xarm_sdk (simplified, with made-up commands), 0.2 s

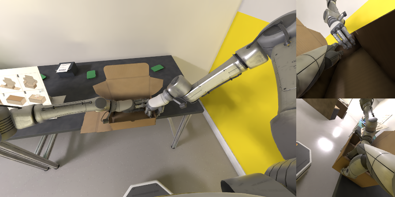R 489 -99 894, 0 6 -100, -2 100 6, 6, tips 17 39 134, 26 60 136, 7 61 135, -11 60 132. L 548 -8 850, 5 -47 -88, -8 88 -47, 49, tips 30 -105 101, 27 -162 95, 3 -177 93, -19 -156 106. Base. Camera 131 -11 1452, 66 -10 -74, -15 -99 0
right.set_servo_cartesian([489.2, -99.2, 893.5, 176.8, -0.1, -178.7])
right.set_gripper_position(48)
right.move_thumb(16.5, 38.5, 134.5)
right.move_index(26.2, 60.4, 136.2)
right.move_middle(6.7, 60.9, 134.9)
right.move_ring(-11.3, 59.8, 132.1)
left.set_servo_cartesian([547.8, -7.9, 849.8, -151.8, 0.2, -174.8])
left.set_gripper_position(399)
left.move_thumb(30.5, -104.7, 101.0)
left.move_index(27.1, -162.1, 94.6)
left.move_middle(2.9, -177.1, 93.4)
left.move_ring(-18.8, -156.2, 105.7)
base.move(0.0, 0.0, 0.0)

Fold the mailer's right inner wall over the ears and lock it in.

right.set_servo_cartesian([489.6, -99.3, 893.8, 176.8, -0.2, -178.7])
right.set_gripper_position(51)
right.move_thumb(16.6, 37.6, 134.4)
right.move_index(26.1, 59.4, 135.3)
right.move_middle(6.7, 61.3, 133.9)
right.move_ring(-11.3, 60.7, 132.1)
left.set_servo_cartesian([549.7, -9.5, 830.7, -157.0, 0.0, -175.5])
left.set_gripper_position(276)
left.move_thumb(30.3, -104.0, 101.7)
left.move_index(30.9, -140.0, 118.3)
left.move_middle(5.7, -142.0, 130.1)
left.move_ring(-18.7, -155.8, 105.6)
base.move(-0.1, 0.0, 0.0)
